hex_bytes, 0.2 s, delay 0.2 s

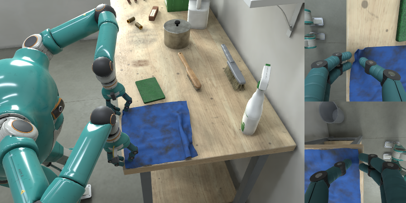R -121 816 517, 17 98 3, -97 18 -14, 13, tips 0 -16 145, 12 14 147, -12 14 147. L -154 818 760, 17 98 3, 97 -17 14, 14, tips 0 16 146, 12 -15 147, -12 -14 147. Camera 1743, -2 71 70, 100 3 0

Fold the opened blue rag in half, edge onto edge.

8198668067CE80E7FFE2680080080080080080080080080080A79180283C801801E27800800800800800800800800800
